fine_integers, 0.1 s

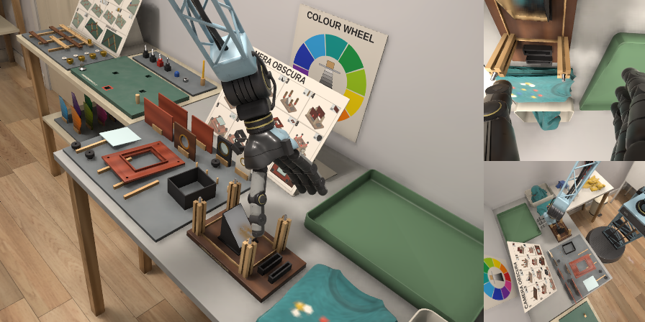R 666 -376 150, 5 -50 -87, 100 0 6, 152, tips 0 -92 176, 30 91 178, 0 90 178, -30 90 178. Camera 55 -749 768, 62 52 -59, 69 -72 10
66567,-37617,14960,19194,18943,-4533,15230,0,-9178,17645,3034,9134,17816,0,8998,17842,-3034,9032,17799

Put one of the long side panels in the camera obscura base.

66686,-37236,15243,19192,18943,-4531,15230,0,-8958,17602,3034,8688,17814,0,8681,17797,-3034,8692,17797
